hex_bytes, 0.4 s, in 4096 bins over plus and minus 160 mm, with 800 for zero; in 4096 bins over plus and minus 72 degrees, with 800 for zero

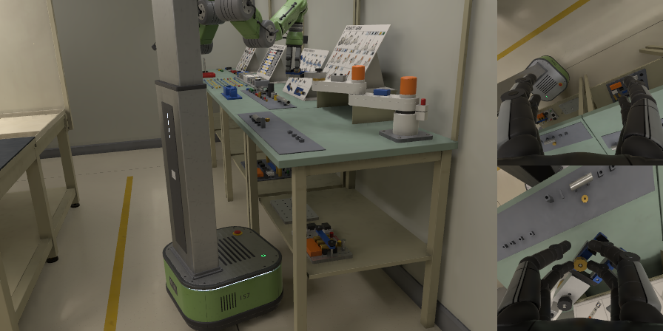R 179 180 1883, -8 100 1, 17 1 98, 25, tips 18 -21 147, 18 20 146, -18 18 146, -18 -18 146. L -391 204 2209, 0 100 0, 27 0 96, 126, tips 18 74 147, 18 -74 147, -18 -74 147, -18 74 147. Base. Camera 1196, -1 30 95, 100 4 0

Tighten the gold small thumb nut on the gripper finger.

7FD7C679E821804665C0F8008008008008008008008548188007AE8137FF7FE7FF800800800000800800800800800800800800800800800800800800800
